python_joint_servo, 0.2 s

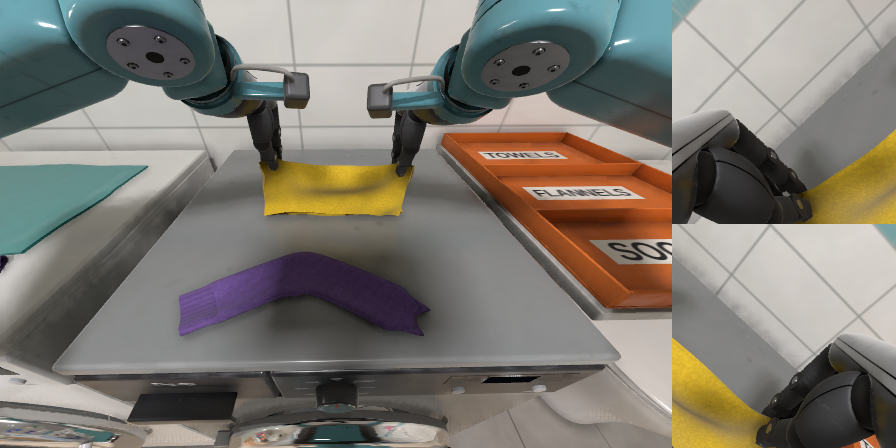R joints 131 33 -75 114 62 -97 75, 612 -102 107, 25 0 -97, 97 0 25, 0, tips 16 35 126, 21 50 126, 7 50 126. L joints 132 32 -76 112 62 -96 76, 616 99 114, 26 0 -97, -97 0 -26, 0, tips 18 -36 125, 22 -51 126, 3 -45 124. Torso joints 55. Base. Head 0 40. Camera 283 0 259, 76 0 -65, 0 -100 0
right.servo_j([2.286, 0.572, -1.310, 1.989, 1.077, -1.684, 1.317])
right.gripper.move(0.000)
right.move_thumb(0.016, 0.035, 0.126)
right.move_index(0.021, 0.050, 0.126)
right.move_middle(0.007, 0.050, 0.126)
left.servo_j([2.310, 0.557, -1.323, 1.961, 1.085, -1.679, 1.318])
left.gripper.move(0.000)
left.move_thumb(0.018, -0.036, 0.125)
left.move_index(0.022, -0.051, 0.126)
left.move_middle(0.003, -0.045, 0.124)
torso.move(0.055)
base.move(0.000, 0.000, 0.000)
head.move(0.000, 0.701)

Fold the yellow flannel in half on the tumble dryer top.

right.servo_j([2.274, 0.582, -1.314, 2.000, 1.068, -1.678, 1.319])
right.move_thumb(0.020, 0.075, 0.107)
right.move_index(0.018, 0.026, 0.113)
right.move_middle(0.005, 0.037, 0.119)
left.servo_j([2.301, 0.553, -1.330, 1.957, 1.071, -1.672, 1.321])
left.move_thumb(0.020, -0.072, 0.107)
left.move_index(0.018, -0.026, 0.113)
left.move_middle(0.005, -0.038, 0.119)
head.move(0.002, 0.701)
